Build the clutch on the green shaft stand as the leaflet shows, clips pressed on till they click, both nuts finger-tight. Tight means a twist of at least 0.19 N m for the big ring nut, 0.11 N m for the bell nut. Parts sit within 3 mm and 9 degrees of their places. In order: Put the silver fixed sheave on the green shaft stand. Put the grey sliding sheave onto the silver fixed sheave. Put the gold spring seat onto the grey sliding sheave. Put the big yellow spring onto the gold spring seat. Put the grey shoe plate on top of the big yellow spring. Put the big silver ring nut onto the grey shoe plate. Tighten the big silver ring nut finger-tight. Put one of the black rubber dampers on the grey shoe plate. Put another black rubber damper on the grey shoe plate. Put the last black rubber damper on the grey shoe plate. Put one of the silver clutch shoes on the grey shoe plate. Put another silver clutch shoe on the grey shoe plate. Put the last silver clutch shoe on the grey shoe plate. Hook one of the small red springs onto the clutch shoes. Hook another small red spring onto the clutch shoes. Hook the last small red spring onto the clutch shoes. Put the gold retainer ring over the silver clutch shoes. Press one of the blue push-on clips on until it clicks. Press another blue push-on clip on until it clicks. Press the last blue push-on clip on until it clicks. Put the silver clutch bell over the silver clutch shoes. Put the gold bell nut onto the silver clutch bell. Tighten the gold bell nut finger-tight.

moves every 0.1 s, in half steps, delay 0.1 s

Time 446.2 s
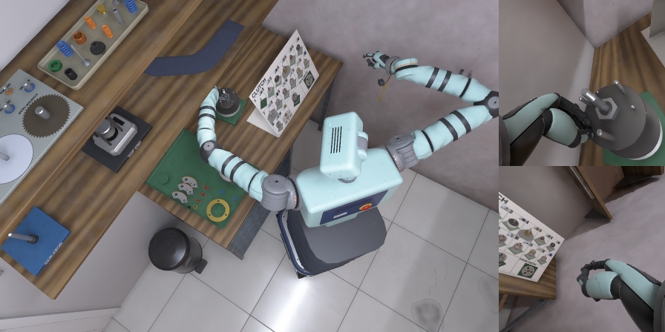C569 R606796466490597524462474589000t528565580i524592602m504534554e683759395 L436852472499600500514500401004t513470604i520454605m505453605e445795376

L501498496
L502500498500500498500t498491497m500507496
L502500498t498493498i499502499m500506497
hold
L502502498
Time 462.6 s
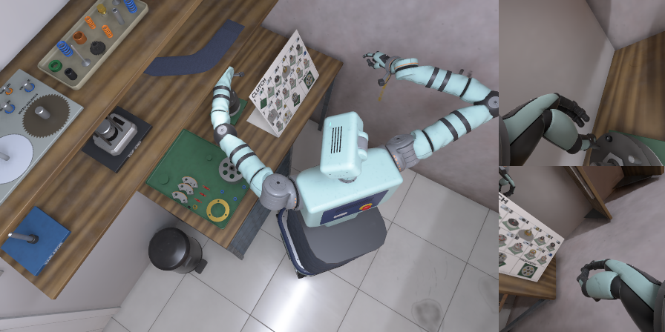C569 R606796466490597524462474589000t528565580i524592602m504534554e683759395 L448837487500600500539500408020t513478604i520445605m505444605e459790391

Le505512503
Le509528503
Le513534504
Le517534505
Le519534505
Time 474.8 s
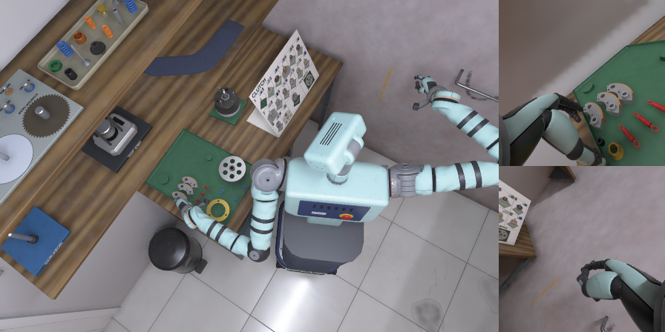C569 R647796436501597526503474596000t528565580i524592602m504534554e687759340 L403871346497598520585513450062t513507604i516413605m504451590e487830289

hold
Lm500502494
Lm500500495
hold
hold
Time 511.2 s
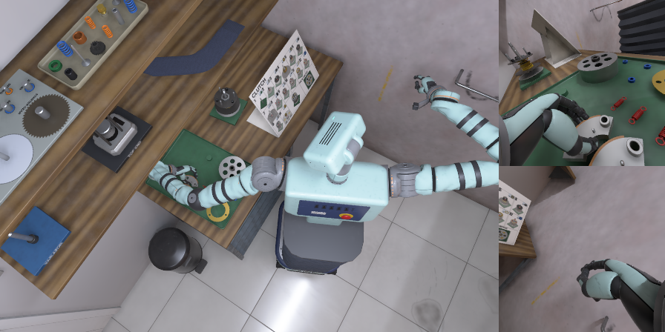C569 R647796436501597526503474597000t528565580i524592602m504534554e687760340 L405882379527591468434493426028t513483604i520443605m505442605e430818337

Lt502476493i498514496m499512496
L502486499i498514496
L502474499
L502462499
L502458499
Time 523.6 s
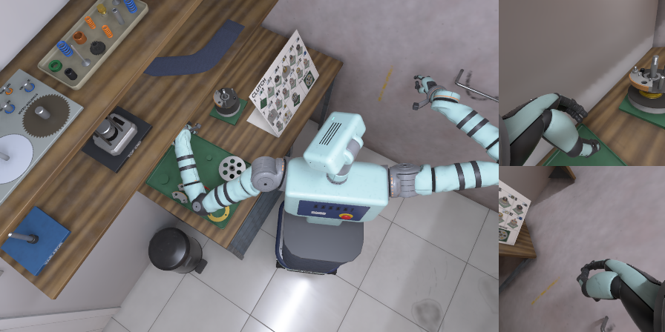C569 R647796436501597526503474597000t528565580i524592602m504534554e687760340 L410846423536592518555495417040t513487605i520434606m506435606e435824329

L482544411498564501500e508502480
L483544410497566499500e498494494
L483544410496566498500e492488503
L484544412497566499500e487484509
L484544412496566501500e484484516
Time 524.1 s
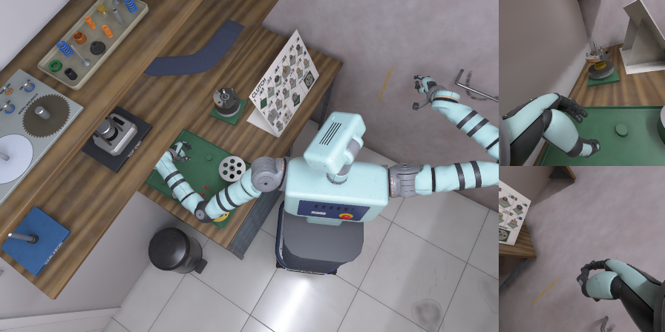C569 R647796436501597526503474597000t528565580i524592602m504534554e687760340 L405859398540592495498495400040t513487605i520434606m506435606e435823326

L484544412496566501500
L484542412496566501500
L485542416496562501500
L490542435496548501500
L496538457496534501500
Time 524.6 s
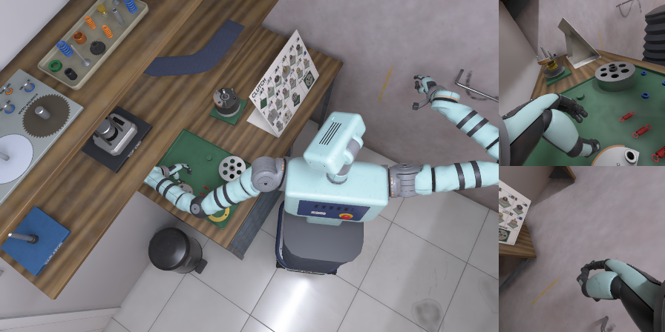C569 R647796436501597526503474597000t528565580i524592602m504534554e687760340 L400871374531592474444495417040t513487605i520434606m506435606e432820331

L498522479496518501500
hold
hold
L502496499498502501500
L501498497
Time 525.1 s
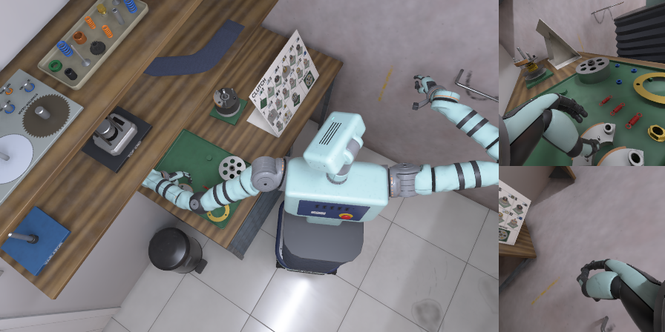C569 R647796436501597526503474597000t528565580i524592602m504534554e687760340 L399876370527591469436494424040t513487605i520434606m506435606e431820334

L501510497
L501520497498502501500
L502520499
L502514499
L503510501
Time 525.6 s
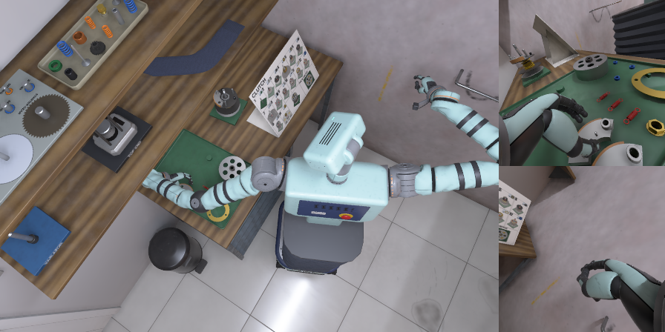C569 R647796436501597526503474597000t528565580i524592602m504534554e687760340 L399880369527591468435493425040t513487605i520434606m506435606e432822336

L503508501
hold
Li500504500m500504500
L499496498i500506500m500506500
L498496497i500507500
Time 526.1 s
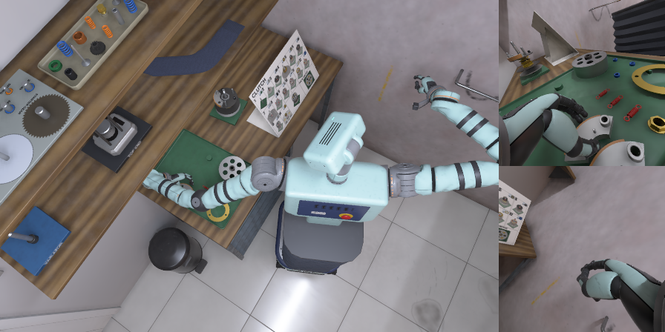C569 R647796436501597526503474597000t528565580i524592602m504534554e687760340 L399882369527591468435493425038t513487605i520436606m506436606e432823337

Li500507500m500506500
Lt500496499i499503499m500502499
Lt501488498i499505498m500504498
L502498499t501480496i499509497m499507497
Lt502476494i499512496m499510496
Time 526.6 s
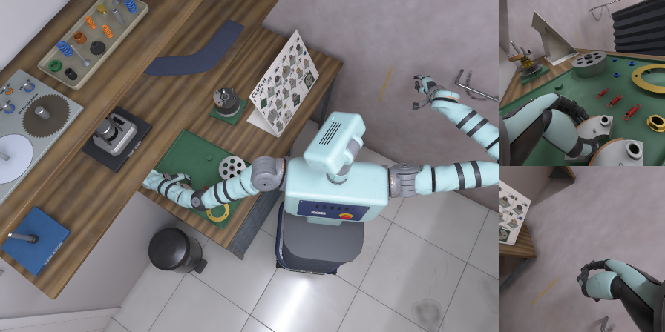C569 R647796436501597526503474597000t528565580i524592602m504534554e687760340 L399882369526591468435493425029t513484604i520442605m506442605e432823337

hold
L502494499t502477493i498514496m500511496
L502484499t502477494
L500474500i498513497
L500464500
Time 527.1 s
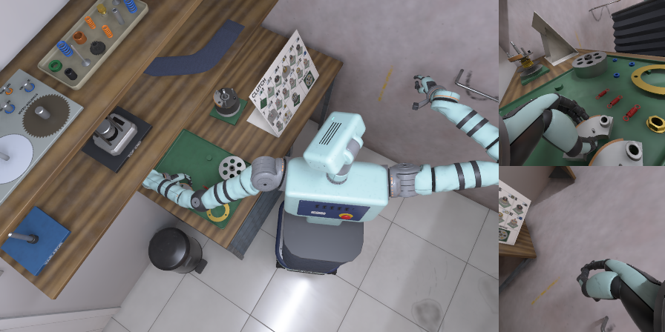C569 R647796436501597526503474597000t528565580i524592602m504534554e687760340 L399880369526591468435493425027t512483604i520443605m506443604e432822335

L502460499
L502472499
hold
hold
hold
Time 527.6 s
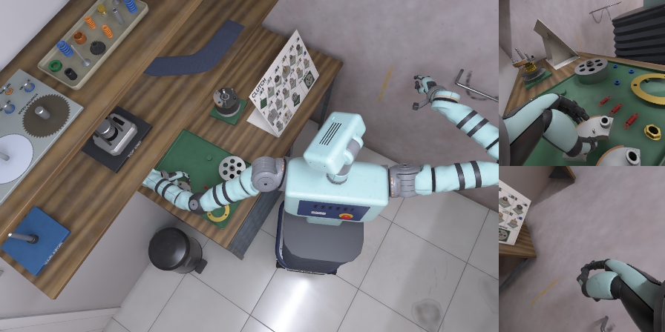C569 R647796436501597526503474597000t528565580i524592602m504534554e687760340 L399874369526591468435493425027t512483604i520443605m506443604e431819333

hold
L504474502
L507452510500498500500e498484482
L515450533500496500500
L526458560500494500500
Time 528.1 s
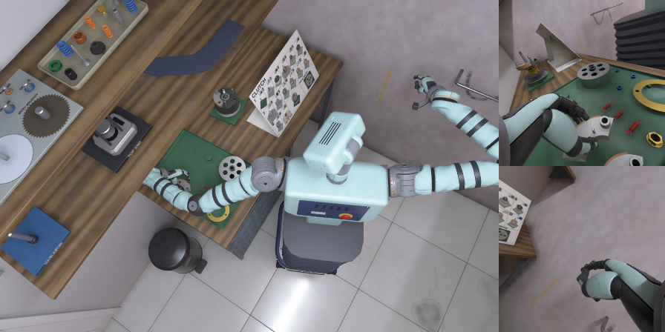C569 R647796436501597526503474597000t528565580i524592602m504534554e687760340 L400867373527591468436492424027t512483604i520443605m506443604e430817331

L533462579500492500500
L538466590500490500500t504476493
L541468593502490499500
L541466593502490499500e494506538
L539466592502490499500e494506542
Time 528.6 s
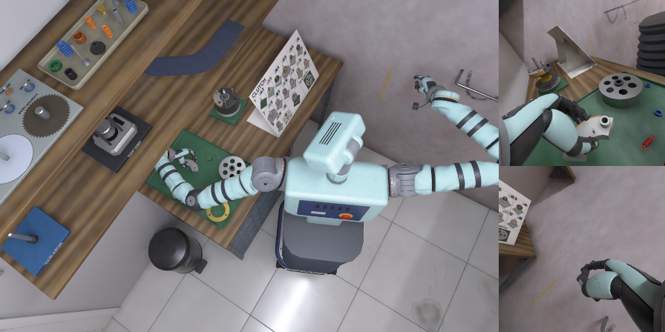C569 R647796436501597526503474597000t528565580i524592602m504534554e687760340 L410859397529591470442492419027t513483604i520443605m506443604e428816337

L538466593502490499500e493502548
L538466593500490500500e493500550
L540466593500490500500
L540466593503490501500
L539464594503490501500
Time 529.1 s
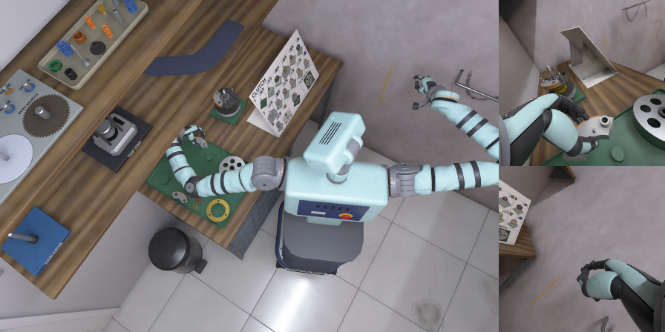C569 R647796436501597526503474597000t528565580i524592602m504534554e687760340 L421850422531591472449492414027t513483604i520443605m506443604e427815352

L538466593502490499500
L539464592502490499500
L539464592503490501500e509496571
L538466593503490501500e514496575
L539466592503488501500e517494575
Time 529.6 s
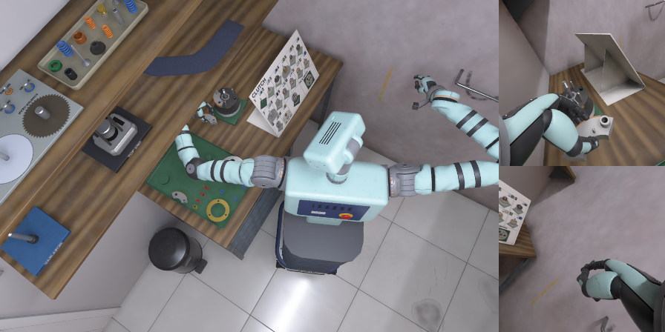C569 R647796436501597526503474597000t528565580i524592602m504534554e687760340 L432842448534591475456492410027t513483604i520443605m506443604e428813371

L539464592501488502500
L539464592501490502500t502477493
L539464594503490501500
L538466593503490501500
L538468590503490501500
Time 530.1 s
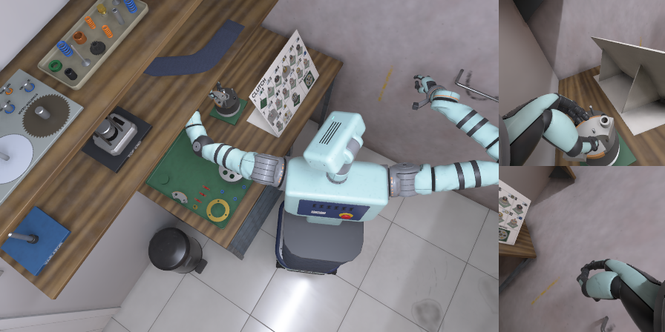C569 R647796436501597526503474597000t528565580i524592602m504534554e687760340 L443834473536591478465491407027t513483604i520443605m506443604e436808394

L535478578503490501500
L528492563501492502500
L516518535
L507538510
L500546500
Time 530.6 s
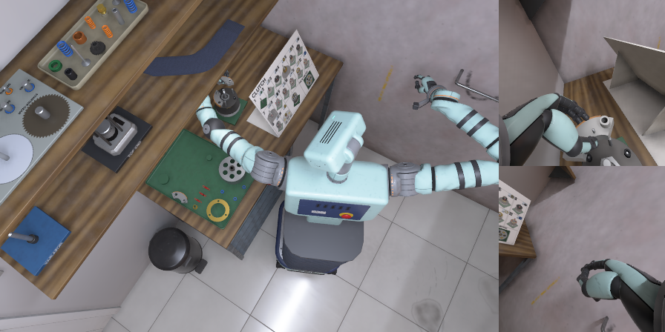C569 R647797436501597526503474597000t528565580i524592602m504534554e687759340 L449835487537591480469491405027t513483604i520443605m506443604e444805406

L498542497
L501524497
hold
hold
hold
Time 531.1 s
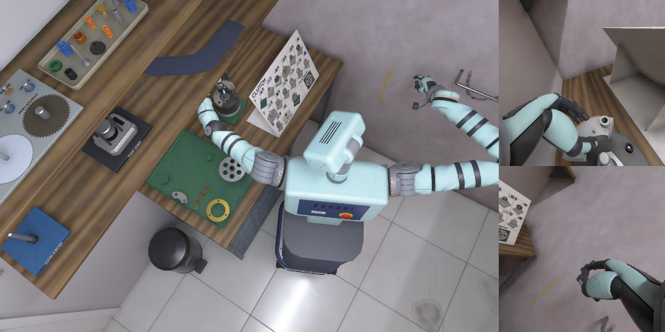C569 R647796436501597526503474597000t528565580i524592602m504534554e687759340 L449843487537591480470492405027t513483604i520443605m506443604e446809406

L501500494504498499500
L500502493507498500500
hold
L501498497
L502502499502500499500
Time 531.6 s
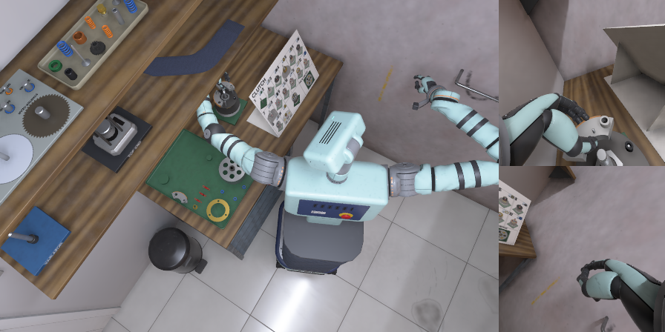C569 R647796436501597526503474597000t528565580i524592602m504534554e687759340 L449844487537591483470495405027t513483604i520443605m506443604e445811403

L502508499
hold
L501500497
Lt501477493
hold
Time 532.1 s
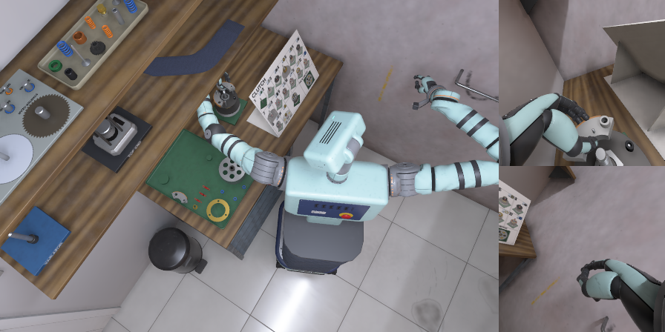C569 R647796436501597526503474597000t528565580i524592602m504534554e687759340 L449846487537591484470495405027t513483604i520443605m506443604e445812403

hold
L501498497
L501502497501498502500
L501506497
L501510497
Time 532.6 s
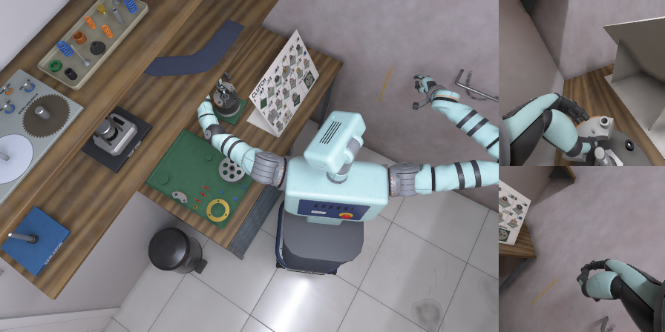C569 R647796436501597526503474597000t528565580i524592602m504534554e687759340 L449847487537592485471495404027t512483604i520443605m506443605e445813403

L501510497
L501510497
hold
hold
hold
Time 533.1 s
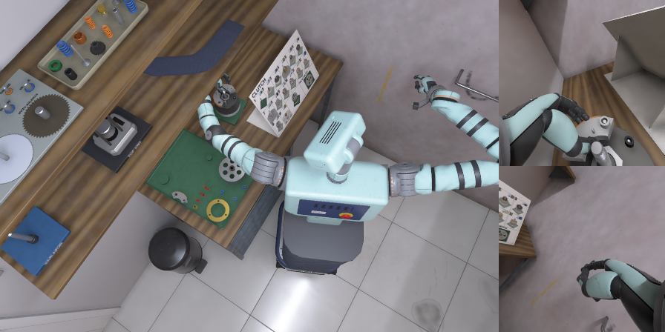C569 R647796436501597526503474597000t528565580i524592602m504534554e687759340 L449850487537592485471495404027t512483604i520443605m506443605e445814403

L502498499498498501500
L502500499497496502500
L502498499
hold
L502498499
L501500497
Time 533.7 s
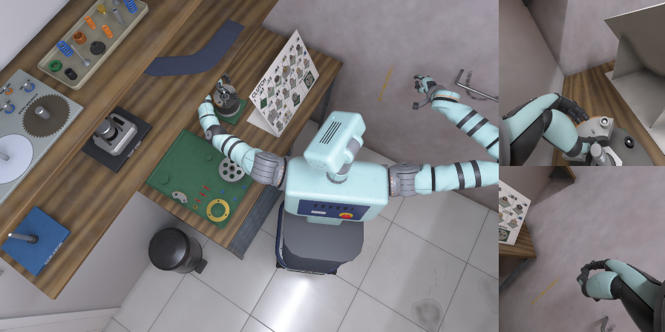C569 R647796436501597526503474597000t528565580i524592602m504534554e687759340 L449850487536592484473494404027t512483604i520443605m506443605e446814403

L501502497
L501502497t503477494i499512497
hold
hold
Lt504478494i498511497m499510497
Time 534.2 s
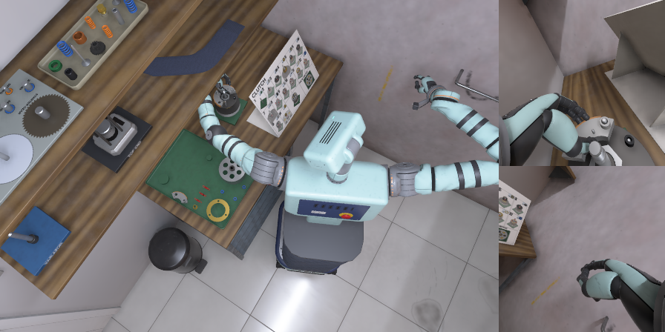C569 R647796436501597526503474597000t528565580i524592602m504534554e687759340 L449852487536592484473494404027t512483604i521444606m506443605e446814403

Lt504479495i498510497
L501496497t503480495m499509497
L501504497t503481495
L502508499i499509497m499508497
L502504499497500499500
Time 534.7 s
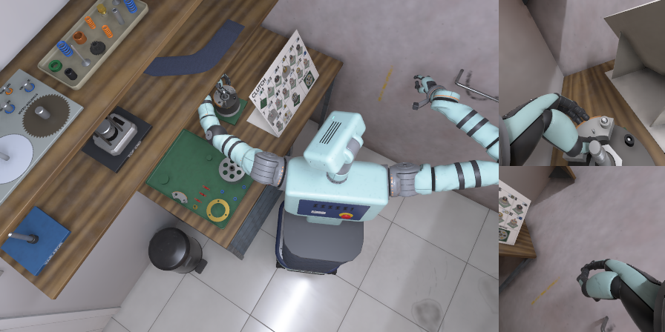C569 R647796436501597526503474597000t528565580i524592602m504534554e687759340 L449853487536592484473494404027t513483604i520443606m505443605e446814403

Lt502480495i499510497
L501498497500500500500t502479495i499511497m500509497
Lt502478494
L501496497500498500500
L496496498500488500500m500510496
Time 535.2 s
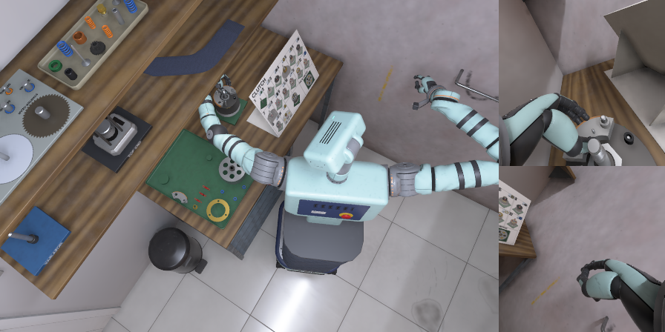C569 R647796436501597526503474597000t528565580i524592602m504534554e687759340 L449853487537591483473493404027t513483604i521443605m505443605e447814403

L491496497500476500500
L485496496501462502500
L482496495501452502500
L480496492502448499500
L481496489502446499500
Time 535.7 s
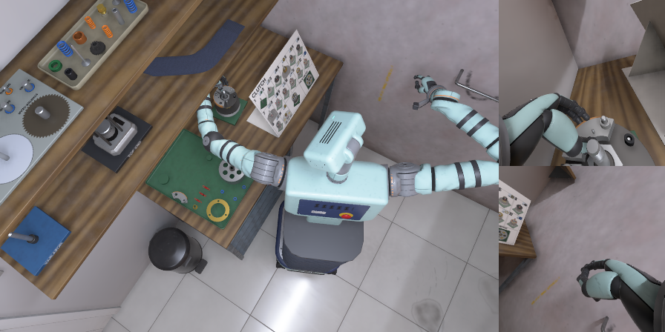C569 R647796436501597526503474597000t528565580i524592602m504534554e687759340 L445853487540592495505493400027t512483604i521444605m505443605e440818393

L481496489500444500500e481508460
L482498488500444500500e487508466
L484498484500444500500t503479494i498510497
L485496481500444500500
L487496480500444500500
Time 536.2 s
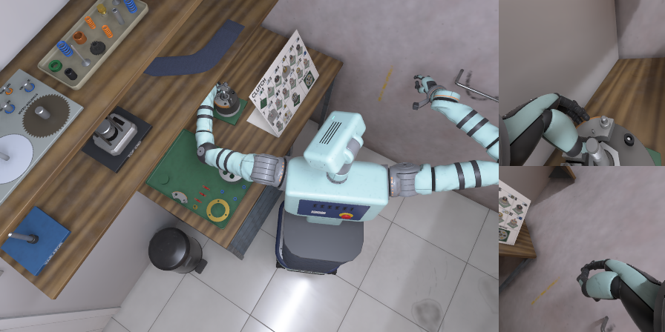C569 R647796436501597526503474597000t528565580i524592602m504534554e687759340 L440853485536592517555493417027t512482604i521444605m505443605e435819383

L489498481500444500500
L493498478499444498500
L494498477499442498500
L496498476500442500500
L498498475498444501500
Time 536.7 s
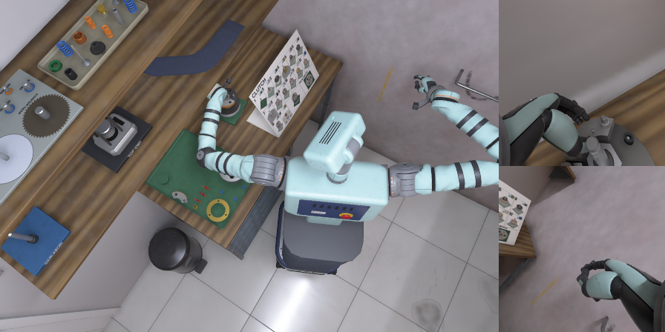C569 R647796436501597526503474597000t528565580i524592602m504534554e687759340 L437853481525591532587493452027t513482604i520444605m505443605e436821381

L501498476497444499500t503478494i499509498m499515495
L504502478497444499500t500483495i499509497m500511496
L506502479497446499500t500485496i499509498m500510497
L508500480497450499500t500488497i499507498m500508497e555544533
L508502483497458499500t499492498i499504499m500506498e566550531
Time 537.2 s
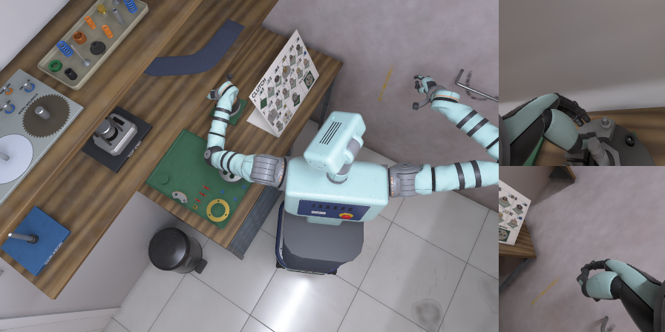C569 R647796436501597526503474597000t528565580i524592602m504534554e687760340 L436853474503591541599493508018t514477604i520448605m506445605e447831388

L508502487497470499500t499493499i499504500e561540527
L507502493497484499500t499495499i499503500m500505499e537522516
Lt499497500i499502500
Lt499499500m499504499
Li500501499
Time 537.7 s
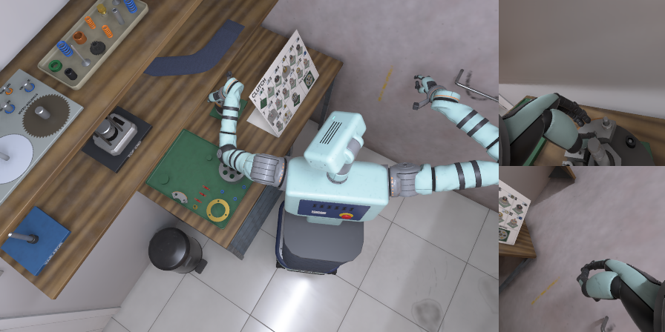C569 R647796436501597526503474597000t528565580i524592602m504534554e687759340 L436852472495591541596494527018t514477604i520448605m506445606e455837391

Lt499499500i500501500m500503500
L504500499t500499500i500501500m500501500
L504498499t500500499i500499501m501500500e513506506
Lt500501500i500498500m500499499
L504496499t500502500i500497500m500499499
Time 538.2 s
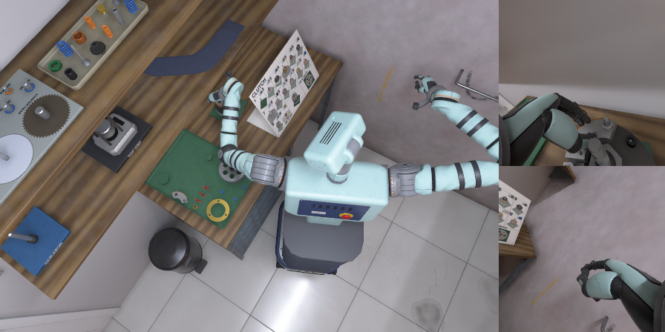C569 R647796436501597526503474597000t528565580i524592602m504534554e687760340 L436852472495591540596494527020t514478604i520448606m506442606e456837391

L499474491499506498500t500503500i500497500m500499499e513508501
L493456478500514500500t500503500i500497500e514516493
L479474447500532500500t499508500i500490500m500494500
L464504418500550500500i500490500m500493500
L459518402499560498500t499505500
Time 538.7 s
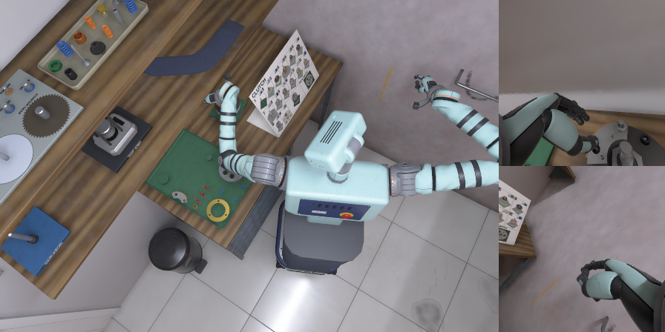C569 R647797437501597526503474597000t528565580i524592602m504534554e687759340 L432848462504591540600494504034t513485604i520438606m506437606e450840378

L460522400499564498500
L461522401501566497500m499499500
L462520403501566497500
L462520403500566500500
L461522401500564500500
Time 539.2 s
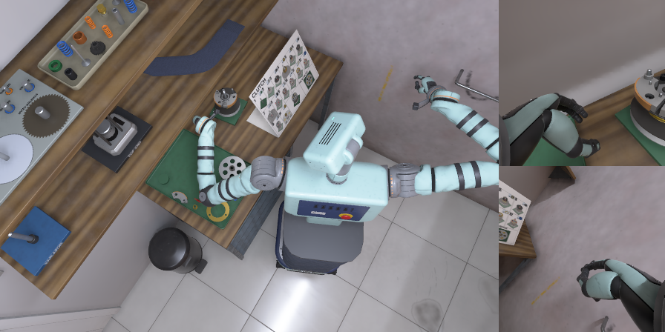C569 R647796436501597526503474597000t528565580i524592602m504534554e687760340 L422854435527592530584493446039t513487604i520435606m505435606e437831337

L459522400501562497500e507466406
L458520401501562497500e508472430
L459522402500562500500e506476451
L460522404500564500500e502482470
L462520403499564498500e497484488
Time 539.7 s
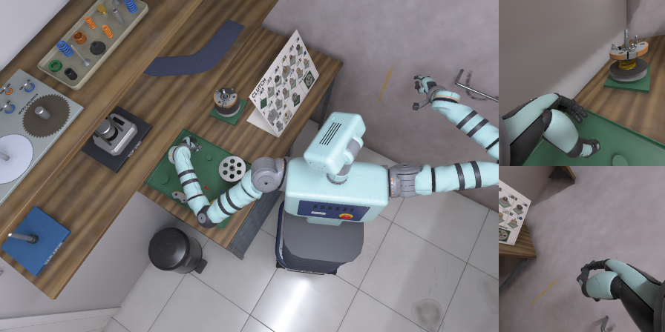C569 R647796436501597526503474597000t528565580i524592602m504534554e687760340 L412860411538592512544493411039t513487604i520435606m505435606e439825321

L463520405501564497500
L463522405501564497500
L464522403499564498500
L464522403497564499500
L466522405497564499500
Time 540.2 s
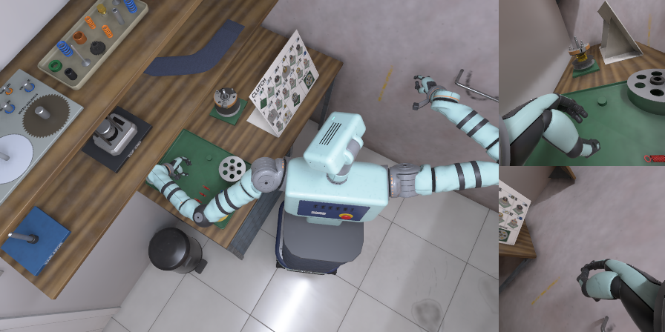C569 R647796436501597526503474597000t528565580i524592602m504534554e687760340 L401867381538591487480494402039t513487604i520435606m505435606e434818322

L466520405497564499500
L468522408497562502500
L475526430497548502500
L483528453496532501500
L493518476496518501500
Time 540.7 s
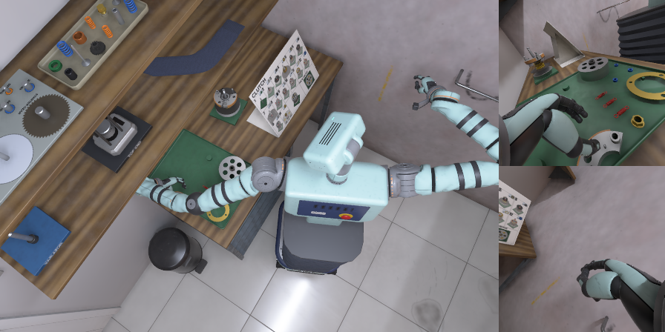C569 R647796436501597526503474597000t528565580i524592602m504534554e687760340 L392875360528592471437494422039t513487604i520435606m505435606e429815334

hold
hold
hold
hold
hold
L500498500
